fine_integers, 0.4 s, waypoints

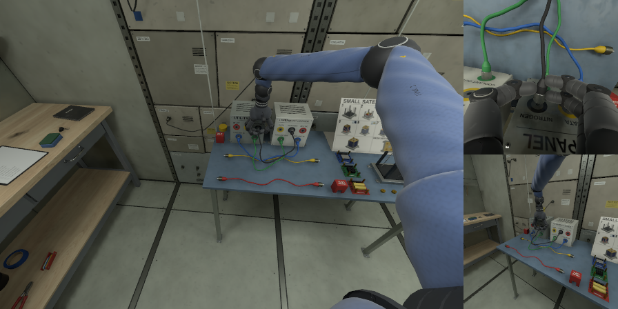R 938 -298 115, 3 -1 -100, 13 99 -1, 12, tips 0 -18 157, 15 15 159, -15 19 160. Base. Camera 137 -22 759, 71 -11 -70, -16 -99 -1
93761,-29799,11516,1984,31093,-142,1233,0,-1790,15730,1517,1518,15898,-1517,1869,15989,0,0,0

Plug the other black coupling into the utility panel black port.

94446,-30026,11378,1976,31018,-140,0,0,-893,15299,1517,904,15600,-1517,948,15590,3,6,0
